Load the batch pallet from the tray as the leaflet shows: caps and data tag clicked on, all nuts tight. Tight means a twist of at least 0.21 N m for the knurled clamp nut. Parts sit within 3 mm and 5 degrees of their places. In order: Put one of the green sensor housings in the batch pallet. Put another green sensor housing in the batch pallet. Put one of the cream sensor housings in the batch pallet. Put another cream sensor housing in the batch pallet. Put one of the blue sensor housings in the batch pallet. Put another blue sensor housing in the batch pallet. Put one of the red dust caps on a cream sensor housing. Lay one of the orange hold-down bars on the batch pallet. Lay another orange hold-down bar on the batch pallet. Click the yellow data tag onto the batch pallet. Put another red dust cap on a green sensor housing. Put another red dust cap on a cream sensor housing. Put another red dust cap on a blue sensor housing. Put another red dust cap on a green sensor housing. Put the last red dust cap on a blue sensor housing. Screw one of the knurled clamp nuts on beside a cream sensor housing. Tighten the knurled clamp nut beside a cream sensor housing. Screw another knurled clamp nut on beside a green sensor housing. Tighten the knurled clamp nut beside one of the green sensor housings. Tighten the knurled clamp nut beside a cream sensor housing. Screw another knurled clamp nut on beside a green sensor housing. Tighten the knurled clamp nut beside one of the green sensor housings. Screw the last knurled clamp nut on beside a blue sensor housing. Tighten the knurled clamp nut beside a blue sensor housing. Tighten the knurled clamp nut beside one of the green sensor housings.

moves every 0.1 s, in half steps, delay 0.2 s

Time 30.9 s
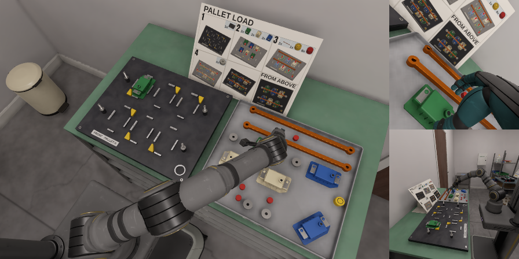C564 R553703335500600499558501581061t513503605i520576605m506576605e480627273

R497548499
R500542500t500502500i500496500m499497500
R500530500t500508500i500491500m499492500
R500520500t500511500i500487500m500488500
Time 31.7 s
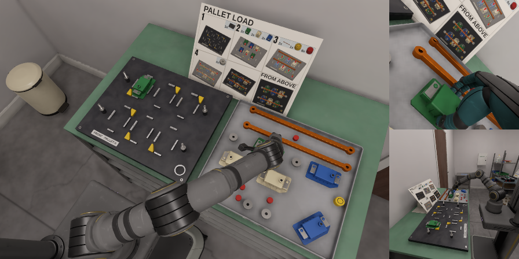C564 R553712335500600499558501582042t513510605i520564606m505565606e482631273

Rt501517498i499496499m500496498
Rt501518497i499494499m500494498
Rt501518497i499491499m500491498
R501496502
R501492502
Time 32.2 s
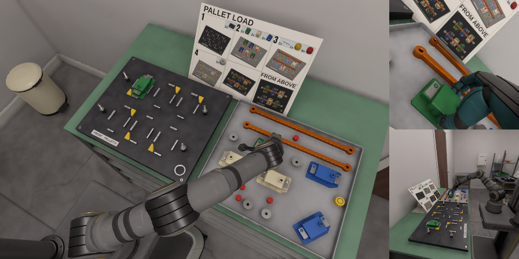C564 R553712334500600499558501582041t513512604i520565605m506565605e482631273

R501482502
R500470500
R498464501
R498464501
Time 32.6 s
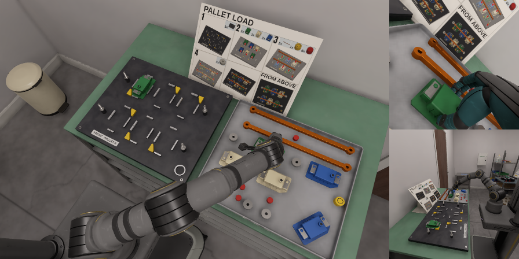C564 R553710335500600499558501581041t513512604i520565605m506565605e482630273

R498474501
R500484500
hold
hold
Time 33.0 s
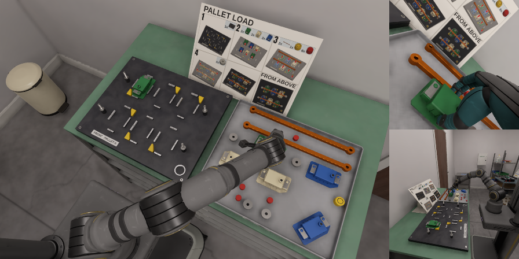C564 R553705335500600499558501582041t513512604i520565605m506565605e480628273

hold
R487490513500510500500
R469482526500524500500
R433470544500542500500
R405462552500556500500
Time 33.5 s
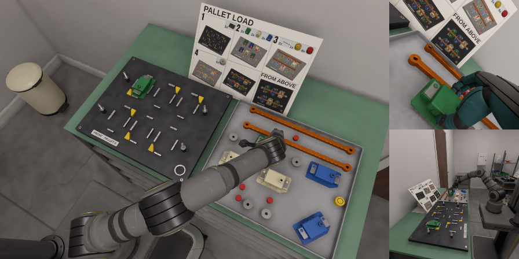C564 R552704335500600499560501580041t513512604i520565605m506565605e478625275

R382454553500566500500e363430583
R372452548500568500500e353442571
R364452536499568498500e357454550
R361452526499568498500
